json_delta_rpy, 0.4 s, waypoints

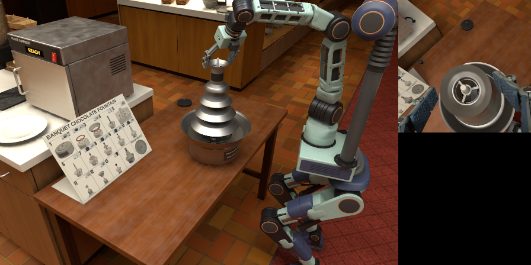R 483 105 451, 38 -39 -84, -71 -70 0, 101. Base. Camera 151 1313 923, 27 -80 -54, -95 -33 1

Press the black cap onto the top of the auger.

{"arm": {"position": {"x": -1.2, "y": -0.1, "z": 3.5}, "rotation": {"roll": -0.2, "pitch": 0.1, "yaw": 0.0}}}
